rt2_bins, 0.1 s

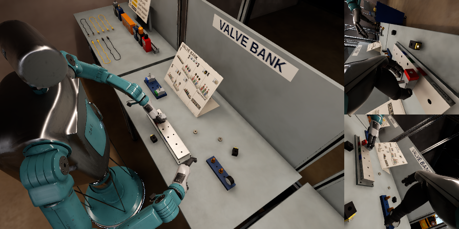R 480 -260 173, 50 18 -84, 45 78 44, 96, tips 15 -12 123, 21 106 124, 4 106 125. L 435 146 74, 53 17 -83, -25 97 5, 45, tips 15 -17 124, 23 -77 125, 6 -77 125. Base. Camera 328 -525 977, 16 59 -79, 97 -26 0

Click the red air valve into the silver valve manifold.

0 128 128 128 128 128 128 0 128 128 128 128 128 128 128 128 128 128 128 126 128 128 128 154 128 126 128 128 130 128 128 130 128 128 128 128
